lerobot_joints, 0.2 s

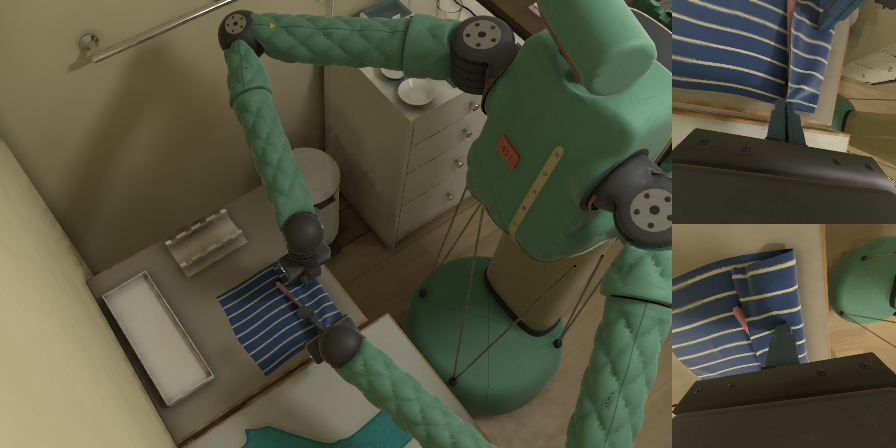R joints 80 51 -101 127 -108 79 -12, 574 -173 832, 0 0 -100, -100 -1 0, 0. L joints 59 38 -77 116 81 -68 -16, 614 -29 845, -12 -50 -86, -99 -1 14, 2. Torso joints 676. Base. Camera 908 455 2224, -29 -44 -85, -84 55 0
{"right_j1.pos": 80.0, "right_j2.pos": 51.2, "right_j3.pos": -101.5, "right_j4.pos": 127.1, "right_j5.pos": -107.5, "right_j6.pos": 78.7, "right_j7.pos": -12.1, "right_grip.pos": 0, "left_j1.pos": 59.4, "left_j2.pos": 37.9, "left_j3.pos": -76.7, "left_j4.pos": 115.9, "left_j5.pos": 81.2, "left_j6.pos": -67.6, "left_j7.pos": -15.7, "left_grip.pos": 2, "t1.pos": 676.1, "forward.pos": 0.0, "left.pos": 0.0, "turn_left.pos": 0.0}

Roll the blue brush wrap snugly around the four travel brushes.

{"right_j1.pos": 79.7, "right_j2.pos": 51.1, "right_j3.pos": -101.6, "right_j4.pos": 126.9, "right_j5.pos": -107.8, "right_j6.pos": 78.5, "right_j7.pos": -12.1, "right_grip.pos": 1, "left_j1.pos": 59.4, "left_j2.pos": 37.9, "left_j3.pos": -76.7, "left_j4.pos": 115.9, "left_j5.pos": 81.2, "left_j6.pos": -67.6, "left_j7.pos": -15.7, "left_grip.pos": 3, "t1.pos": 676.1, "forward.pos": 0.0, "left.pos": 0.0, "turn_left.pos": 0.0}
